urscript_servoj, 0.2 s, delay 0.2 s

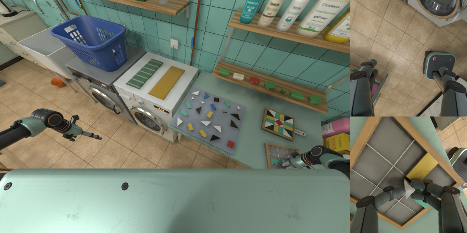R joints -26 61 62 78 -54 -152, 227 -673 26, 0 0 -100, -51 86 0, 8, tips 0 -14 130, 12 12 131, -12 11 131. L joints -29 79 103 73 -64 104, 345 511 157, 0 0 -100, 0 -100 0, 126, tips 0 75 145, 12 -74 147, -12 -74 147. Torso joints 856. Base. Camera 118 0 801, 50 0 -87, 0 -100 0
servoj([-0.4587, 1.0688, 1.0756, 1.3568, -0.9372, -2.6517]) # right
rq_move(239) # right
set_thumb([0.000, -0.014, 0.130]) # right
set_index([0.012, 0.012, 0.131]) # right
set_middle([-0.012, 0.011, 0.131]) # right
servoj([-0.5129, 1.3863, 1.7981, 1.2714, -1.1136, 1.8188]) # left
rq_move(0) # left
set_thumb([0.000, 0.075, 0.145]) # left
set_index([0.012, -0.074, 0.147]) # left
set_middle([-0.012, -0.074, 0.147]) # left
set_torso([0.856])
set_base([0.000, 0.000, 0.0000])

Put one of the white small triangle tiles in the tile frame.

servoj([-0.4498, 1.0603, 1.0726, 1.3453, -0.9401, -2.6510]) # right
rq_move(255) # right
set_thumb([0.000, -0.012, 0.129]) # right
set_index([0.012, 0.009, 0.129]) # right
set_middle([-0.012, 0.010, 0.130]) # right
set_base([0.000, 0.000, -0.0001])
